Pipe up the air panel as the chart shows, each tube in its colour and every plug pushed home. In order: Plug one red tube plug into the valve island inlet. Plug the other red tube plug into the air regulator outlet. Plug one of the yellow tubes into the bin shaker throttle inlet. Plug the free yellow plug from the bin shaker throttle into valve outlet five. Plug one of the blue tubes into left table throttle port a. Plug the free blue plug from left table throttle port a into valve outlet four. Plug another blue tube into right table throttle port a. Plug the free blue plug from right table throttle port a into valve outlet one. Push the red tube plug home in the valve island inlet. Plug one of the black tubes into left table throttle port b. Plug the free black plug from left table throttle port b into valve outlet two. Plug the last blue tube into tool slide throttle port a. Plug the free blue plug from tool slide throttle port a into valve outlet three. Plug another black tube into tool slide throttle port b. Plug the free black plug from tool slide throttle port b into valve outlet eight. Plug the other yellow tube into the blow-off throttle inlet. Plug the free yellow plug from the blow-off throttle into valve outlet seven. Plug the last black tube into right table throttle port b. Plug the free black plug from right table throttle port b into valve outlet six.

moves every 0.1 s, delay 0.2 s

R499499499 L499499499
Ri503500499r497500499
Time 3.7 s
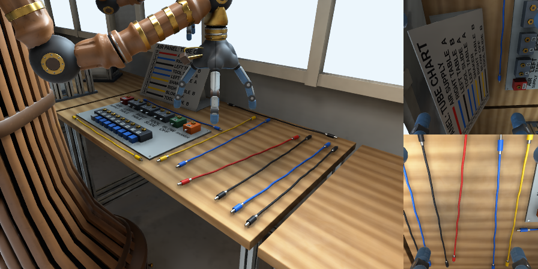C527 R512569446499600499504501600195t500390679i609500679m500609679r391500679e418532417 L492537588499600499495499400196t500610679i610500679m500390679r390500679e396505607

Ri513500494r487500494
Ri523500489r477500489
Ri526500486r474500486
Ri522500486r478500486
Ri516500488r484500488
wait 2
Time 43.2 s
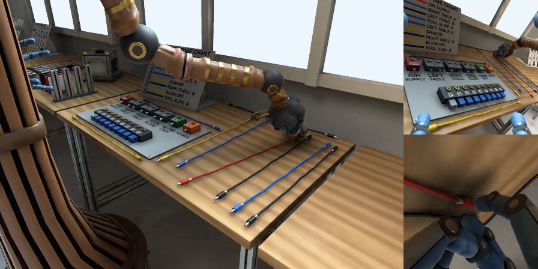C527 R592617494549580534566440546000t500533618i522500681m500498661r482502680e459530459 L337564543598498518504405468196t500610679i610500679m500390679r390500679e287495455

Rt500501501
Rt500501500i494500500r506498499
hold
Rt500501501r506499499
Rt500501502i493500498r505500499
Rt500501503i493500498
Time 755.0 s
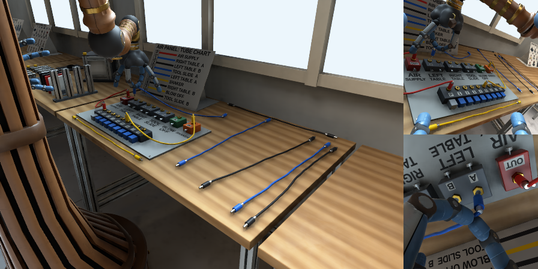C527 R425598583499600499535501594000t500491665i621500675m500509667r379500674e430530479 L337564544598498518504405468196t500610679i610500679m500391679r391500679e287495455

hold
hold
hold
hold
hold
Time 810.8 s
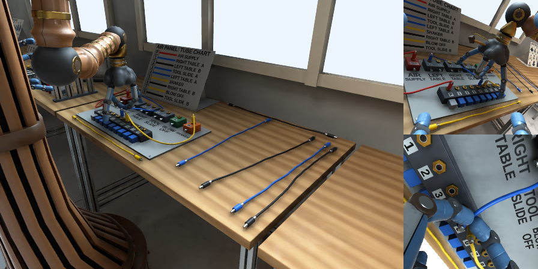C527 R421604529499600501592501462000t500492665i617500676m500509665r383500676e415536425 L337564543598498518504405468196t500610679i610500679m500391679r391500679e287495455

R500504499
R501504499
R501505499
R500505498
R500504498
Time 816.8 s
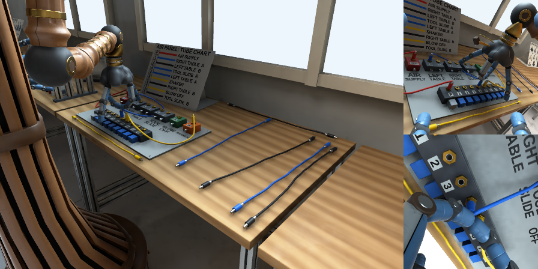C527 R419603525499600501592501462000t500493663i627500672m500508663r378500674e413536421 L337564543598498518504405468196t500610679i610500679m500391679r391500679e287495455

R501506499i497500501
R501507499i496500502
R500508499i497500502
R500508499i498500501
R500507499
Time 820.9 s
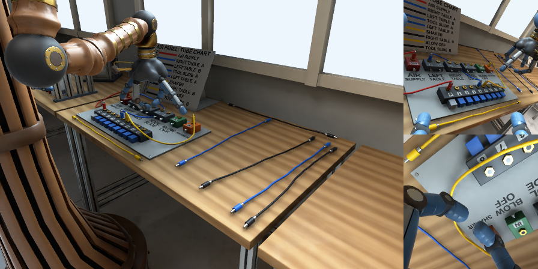C527 R457589490499600500554501584016t500482663i646500657m500518663r354500658e421528394 L337564543598498518504405468196t500610679i610500679m500391679r391500679e287495455

hold
hold
hold
R500501501
hold
hold
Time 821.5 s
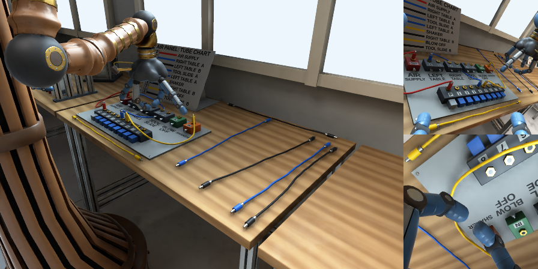C527 R457589490499600500554501584016t500482663i646500657m500518663r354500658e421528394 L337564543598498518504405468196t500610679i610500679m500391679r391500679e287495455

hold
R508501494500493500500
R515503488500485500500
R517504486500482500500e512493486
R517505487500482500500
R517506487500483500500
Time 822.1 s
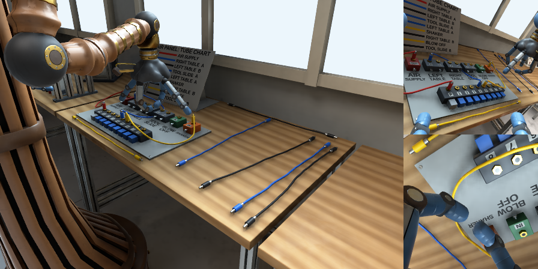C527 R460590487499600499545501589016t500482663i646500657m500518663r354500658e422527392 L337564543598498518504405468196t500610679i610500679m500391679r391500679e287495455

R516506487500483500500
R516505487500483499500
R516504487500483499500
R516504487500483500500
R516505486500482500500
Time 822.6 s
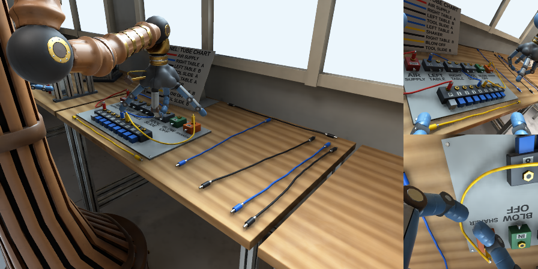C527 R469593480500600499513501599016t500482663i646500657m500518663r354500658e428523385 L337564543598498518504405468196t500610679i610500679m500391679r391500679e287495455

R516506486500482500500e517490485
R516506486500483500500
R517508485500483500500
R518511483501483500500
R518514482501483500500
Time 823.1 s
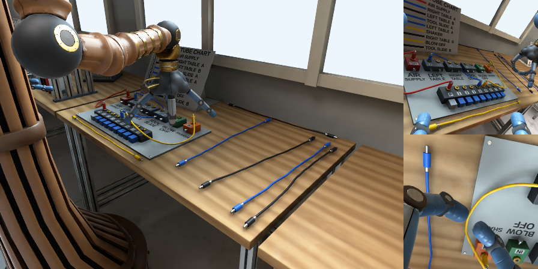C527 R478596472499600499479501598016t500482663i646500657m500518663r354500658e437518378 L337564543598498518504405468196t500610679i610500679m500391679r391500679e287495455

R519515481500483499500
R519517482500483499500
R518519484500483500500
R515519486500483500500e520487491
R511518489500484499500
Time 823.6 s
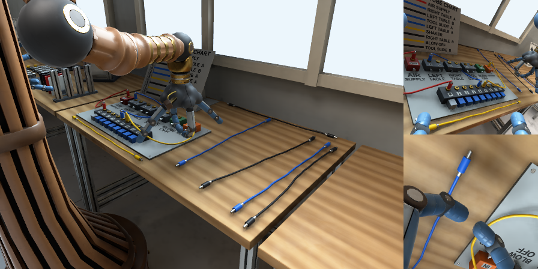C527 R488604462500600499448501585016t500482663i646500657m500518663r354500658e445511371 L337564543598498518504405468196t500610679i610500679m500391679r391500679e287495455

R505517494500487499500
R501515498501490500500
R500513500501494500500
R500512500
R499509501
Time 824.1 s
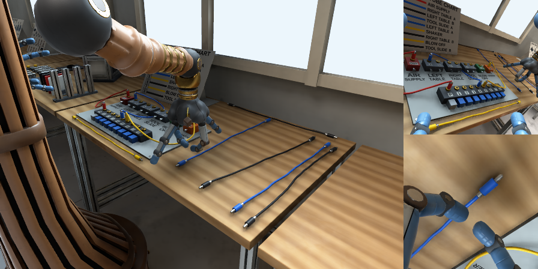C527 R493614457500600499427501568016t500482663i646500657m500518663r354500658e454507368 L337564543598498518504405468196t500610679i610500679m500391679r391500679e287495455

R499506501
hold
hold
hold
hold
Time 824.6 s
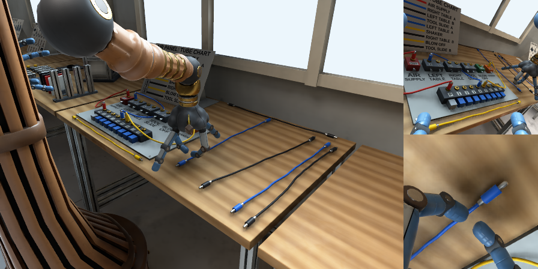C527 R493618457500600500425500567016t500482663i646500657m500518663r354500658e454508369 L337564543598498518504405468196t500610679i610500679m500391679r391500679e287495455

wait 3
R500502502
R501504502
R501506503
R501506503
R501506502
R500505501
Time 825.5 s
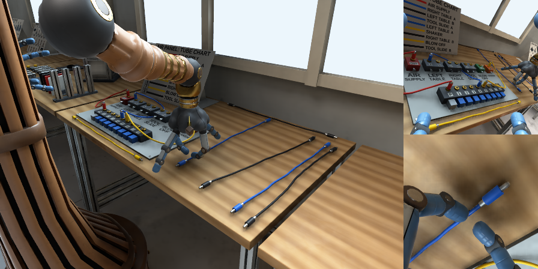C527 R493620457500600500426500567016t500482663i646500657m500518663r354500658e454508370 L337564543598498518504405468196t500610679i610500679m500391679r391500679e287495455

R500504501
R500503501
R499502501
R499502500
hold
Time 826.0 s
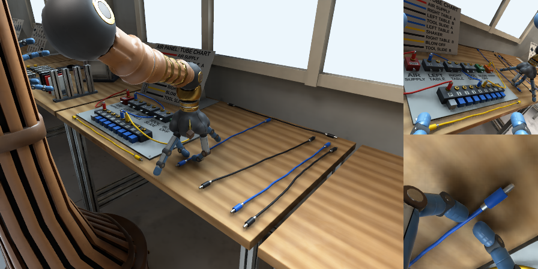C527 R494623457500600500426500567016t500482663i646500657m500518663r354500658e454510372 L337564543598498518504405468196t500610679i610500679m500391679r391500679e287495455

hold
hold
R499499502
R498499503
R496500504
R495500505
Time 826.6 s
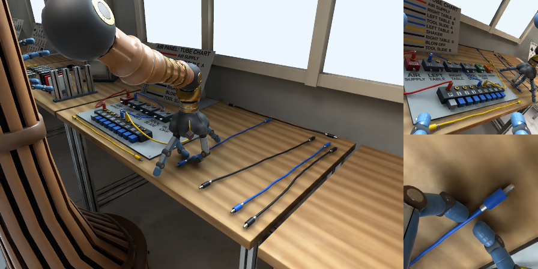C527 R493623458500600500426500567016t500482663i646500657m500518663r354500658e454510372 L337564543598498518504405468196t500610679i610500679m500391679r391500679e287495455

R495500505
R495500506
R494500506
R494500506
R496500505
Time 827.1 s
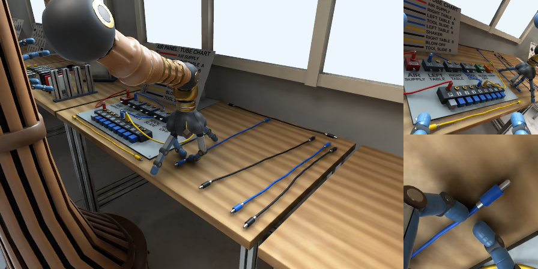C527 R491623460500600500426500567016t500482663i646500657m500518663r354500658e453511373 L337564543598498518504405468196t500610679i610500679m500391679r391500679e287495455

R497499504
hold
R499500501
hold
hold
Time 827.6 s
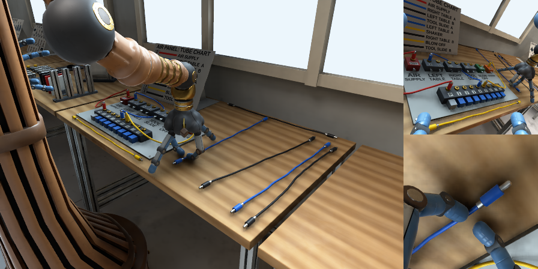C527 R489623462500600500426500567016t500482663i646500657m500518663r354500658e453511374 L337564543598498518504405468196t500610679i610500679m500391679r391500679e287495455

hold
hold
hold
hold
hold
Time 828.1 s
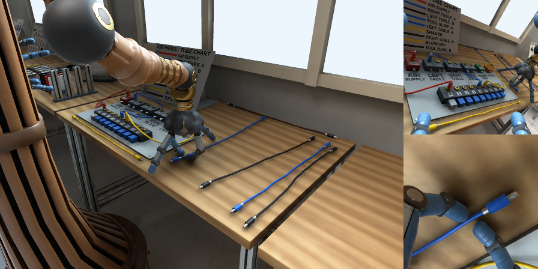C527 R489623462500600500426500567016t500482663i646500657m500518663r354500658e453511374 L337564543598498518504405468196t500610679i610500679m500391679r391500679e287495455

hold
hold
hold
R499500502499506500500
R498500503499512500500
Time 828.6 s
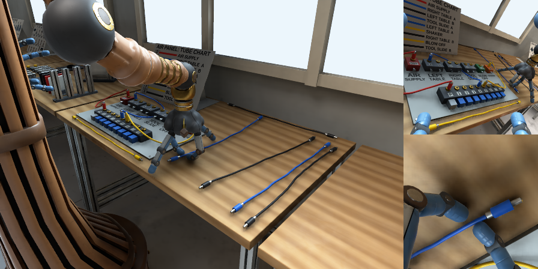C527 R489623462500600500426500567016t500482663i646500657m500518663r354500658e453511374 L337564543598498518504405468196t500610679i610500679m500391679r391500679e287495455

R498500504500514500500
R498500503500514500500
R499500502500509500500
hold
hold
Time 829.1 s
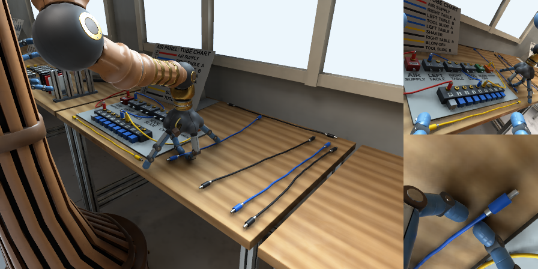C527 R488623462500600499442500581016t500482663i646500657m500518663r354500658e447515376 L337564543598498518504405468196t500610679i610500679m500391679r391500679e287495455

Rt500503500m500497500
Rt500505500m500495500
Rt500505500
Rt500505500m500495500
Rt500505500m500495500
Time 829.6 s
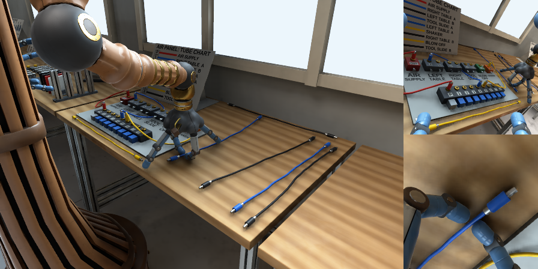C527 R489624462500600499442500582009t500486663i646500657m500515663r354500658e446515376 L337564543598498518504405468196t500610679i610500679m500391679r391500679e287495455

Rt500505500m500495500
Rt500505500m500495500
Rt500505499m500494500
Rt500506499m500492500
Rt500504497i499500501m500494496r501500501
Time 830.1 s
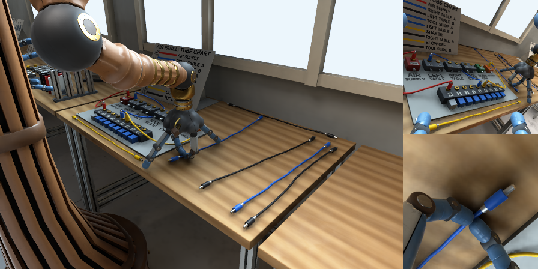C527 R488624462500600499442500581000t500491665i646500657m500511665r354500658e446515376 L337564543598498518504405468196t500610679i610500679m500391679r391500679e287495455

Rt500507494i496500504m500491492r506500505
Rt500508493i493500506m500491492r507500506
Ri492500506r508500506
Ri492500506r508500506
Ri492500506r508500506
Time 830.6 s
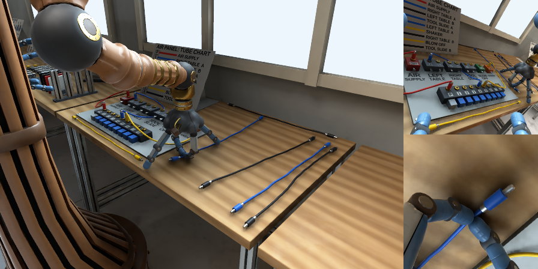C527 R488623462500600499442500581000t500491666i641500661m500510666r359500662e446515376 L337564543598498518504405468196t500610679i610500679m500391679r391500679e287495455

R500498501i492500505r508500505
R500496501i492500505r508500505
R500493501i492500505r508500505
R500491501i494500504r508500505
R501489502i494500504e504496497
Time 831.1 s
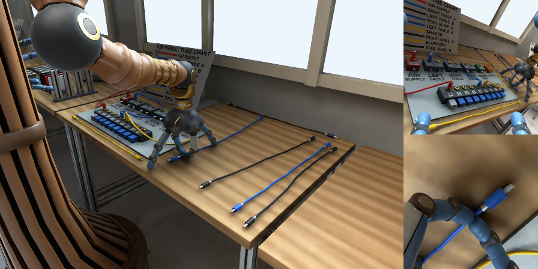C527 R488622463500600499442500581000t500491666i629500669m500510666r371500670e446515376 L337564543598498518504405468196t500610679i610500679m500391679r391500679e287495455

R501488502i495500503r504500502
R501487502500501500500
R501487504500502500500r501500500
R502485506500502500500
R503483507499503500500
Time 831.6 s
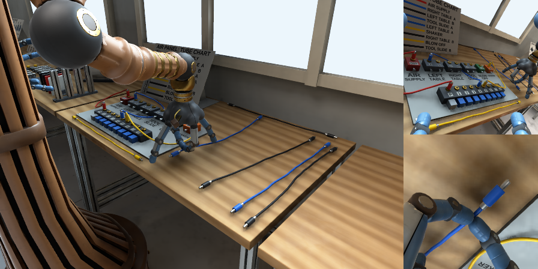C527 R489616463500600500443500582000t500491666i622500674m500510666r379500675e447513374 L337564543598498518504405468196t500610679i610500679m500391679r391500679e287495455

R504481509500503500500
R504481510500502500500
R503484509500502500500
R502489507
R502494504
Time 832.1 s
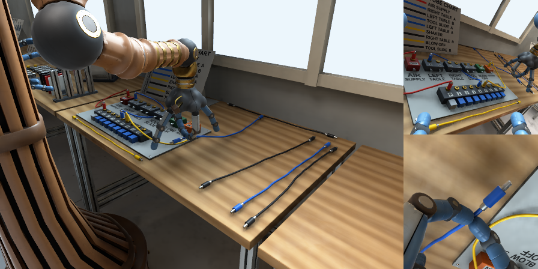C527 R491606467500600500447500585000t500491666i622500674m500510666r379500674e447514375 L337564543598498518504405468196t500610679i610500679m500391679r391500679e287495455

hold
hold
hold
hold
Ri499500500
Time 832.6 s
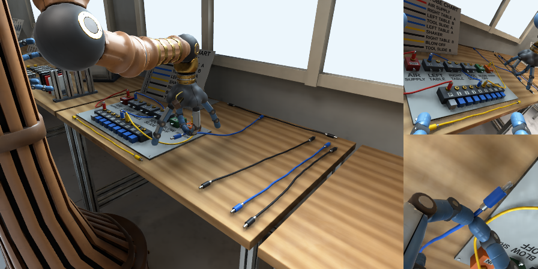C527 R491604468500600500447500585000t500491666i621500675m500510666r379500674e447515376 L337564543598498518504405468196t500610679i610500679m500391679r391500679e287495455

Ri496500502
Ri496500502
Ri496500502
Ri496500502
Ri496500502
Ri496500502
Ri496500502
Ri496500502
Ri496500501
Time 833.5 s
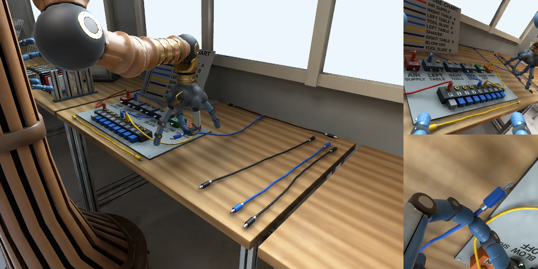C527 R491604468500600500447500585000t500491666i614500678m500510666r379500674e447515376 L337564543598498518504405468196t500610679i610500679m500391679r391500679e287495455

hold
hold
Ri497500501
Ri496500501
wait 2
Ri497500501
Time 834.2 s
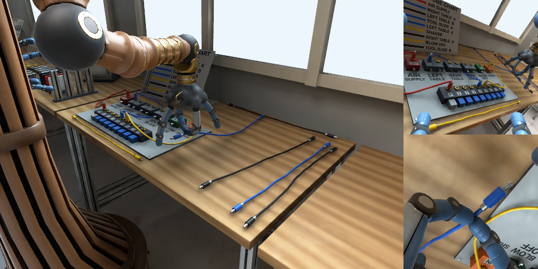C527 R491604468500600500447500585000t500491666i606500680m500510666r379500674e447515376 L337564543598498518504405468196t500610679i610500679m500391679r391500679e287495455

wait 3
Ri499500500
hold
hold
Ri499500500
Ri497500500
hold
Ri497500500
Ri497500500
Ri497500500
Ri496500500
Ri496500500
Ri496500500
Ri496500500
Ri496500500
Ri496500500
Ri496500500
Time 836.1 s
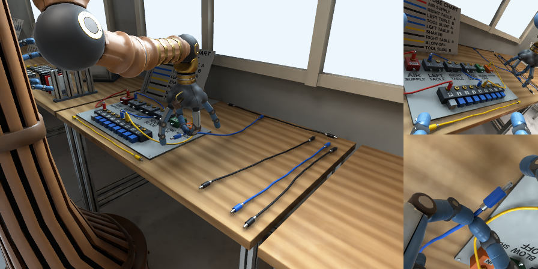C527 R491604468500600500447500585000t500491666i591500681m500510666r379500674e447515376 L337564543598498518504405468196t500610679i610500679m500391679r391500679e287495455

hold
Ri497500500
Ri497500500
hold
Ri497500500
Ri492500501
Ri492500501
Ri492500501
Ri494500500
Ri495500500
